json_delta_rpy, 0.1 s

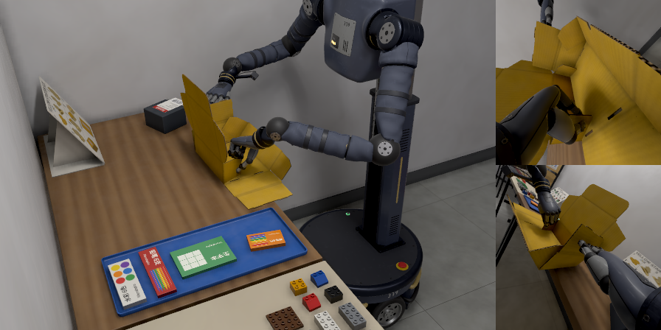R 475 -244 862, 30 31 -90, 64 64 43, 29, tips 55 104 74, 26 142 99, 4 153 102, -17 145 98, -40 123 85. L 537 59 829, 51 -2 -86, -11 99 -9, 0, tips 13 -32 121, 18 -44 123, 6 -46 60, -11 -43 56, -22 -42 51. Base. Camera 1060 1442 1733, -32 -79 -52, -91 40 -5

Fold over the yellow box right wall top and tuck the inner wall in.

{"right": {"grip": 0.32, "index": {"index_x": -0.4, "index_y": 0.2, "index_z": -1.4}}}
